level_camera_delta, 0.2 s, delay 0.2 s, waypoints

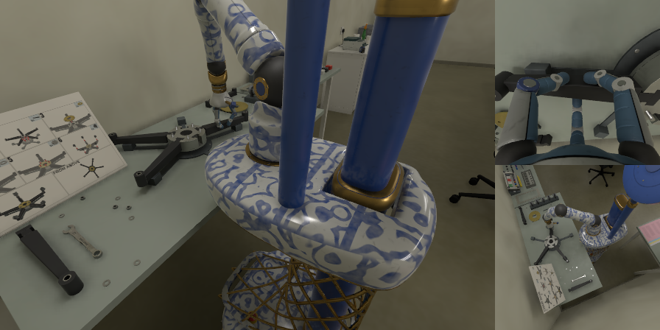R -124 458 1004, 1 100 5, -99 1 -16, 34, tips 0 -23 145, 19 9 144, -27 15 147. Base. Camera 1296, -2 56 83, 100 3 0

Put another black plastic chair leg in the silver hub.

R501501500498500503485t500504498i494499498m512492495 B500500500
